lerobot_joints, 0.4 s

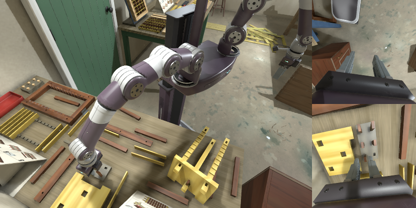R joints 89 71 9 55 -8 43 -109, 52 -728 109, -9 -4 -99, -44 90 0, 26. L joints 27 9 29 114 0 28 -27, 334 329 272, 0 0 -100, 1 100 0, 54. Torso joints 833. Base. Camera 418 -701 845, -49 45 -75, 66 75 2
{"right_j1.pos": 88.7, "right_j2.pos": 71.5, "right_j3.pos": 8.9, "right_j4.pos": 54.6, "right_j5.pos": -7.9, "right_j6.pos": 42.9, "right_j7.pos": -108.8, "right_grip.pos": 28, "left_j1.pos": 27.3, "left_j2.pos": 8.5, "left_j3.pos": 29.3, "left_j4.pos": 113.9, "left_j5.pos": -0.1, "left_j6.pos": 28.0, "left_j7.pos": -27.5, "left_grip.pos": 58, "t1.pos": 833.2, "forward.pos": 0.0, "left.pos": 0.0, "turn_left.pos": 0.0}

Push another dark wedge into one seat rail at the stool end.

{"right_j1.pos": 88.7, "right_j2.pos": 74.9, "right_j3.pos": 9.2, "right_j4.pos": 52.6, "right_j5.pos": -8.8, "right_j6.pos": 41.1, "right_j7.pos": -107.7, "right_grip.pos": 28, "left_j1.pos": 27.3, "left_j2.pos": 8.5, "left_j3.pos": 29.3, "left_j4.pos": 113.9, "left_j5.pos": -0.1, "left_j6.pos": 28.0, "left_j7.pos": -27.5, "left_grip.pos": 58, "t1.pos": 833.2, "forward.pos": 0.1, "left.pos": -0.1, "turn_left.pos": 0.0}
